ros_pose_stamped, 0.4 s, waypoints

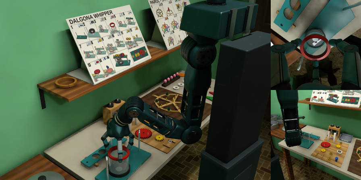R 254 234 918, -1 0 -100, -88 -47 1, 86, tips 0 -54 152, 44 25 152, -43 25 153. Base. Camera -525 797 1698, 68 -57 -45, -64 -77 0
pose: {position: {x: 0.2544, y: 0.2337, z: 0.9183}, orientation: {x: 0.857, y: -0.516, z: -0.003, w: 0.002}}
gripper: {position: 0.0861}
thumb: {thumb_x: 0.0000, thumb_y: -0.0540, thumb_z: 0.1524}
index: {index_x: 0.0436, index_y: 0.0252, index_z: 0.1525}
middle: {middle_x: -0.0430, middle_y: 0.0248, middle_z: 0.1526}
base: {forward: 0.0000, left: 0.0000, turn_left: 0.000}

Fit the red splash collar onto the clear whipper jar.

pose: {position: {x: 0.2544, y: 0.2337, z: 0.9143}, orientation: {x: 0.853, y: -0.522, z: -0.002, w: 0.000}}
gripper: {position: 0.0712}
thumb: {thumb_x: 0.0000, thumb_y: -0.0458, thumb_z: 0.1525}
index: {index_x: 0.0340, index_y: 0.0190, index_z: 0.1516}
middle: {middle_x: -0.0336, middle_y: 0.0192, middle_z: 0.1516}
